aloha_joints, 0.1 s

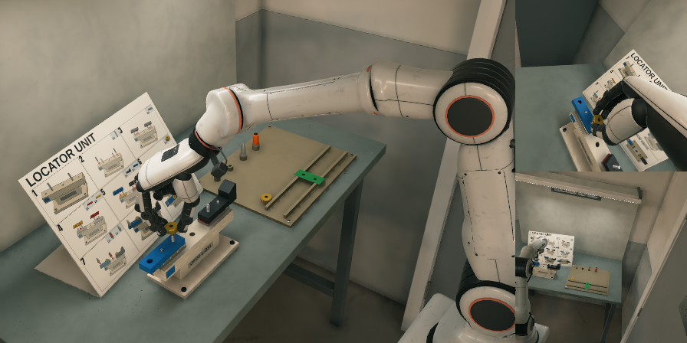R joints -14 12 99 14 43 -52, 645 223 148, 0 0 -100, 78 62 0, 19, tips 22 43 176, 34 82 178, 9 84 178, -14 61 79, -31 60 72. Torso joints 455. Camera -33 748 882, 52 -62 -58, -76 -65 0
[-0.243, 0.212, 1.732, 0.239, 0.751, -0.900, 0.14, 0.022, 0.043, 0.176, 0.034, 0.082, 0.178, 0.009, 0.084, 0.178, -0.014, 0.061, 0.079, -0.031, 0.060, 0.072, 0.455]

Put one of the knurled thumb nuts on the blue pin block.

[-0.246, 0.210, 1.740, 0.241, 0.744, -0.898, 0.03, 0.024, 0.067, 0.168, 0.031, 0.070, 0.173, 0.008, 0.071, 0.172, -0.015, 0.060, 0.079, -0.030, 0.059, 0.073, 0.455]
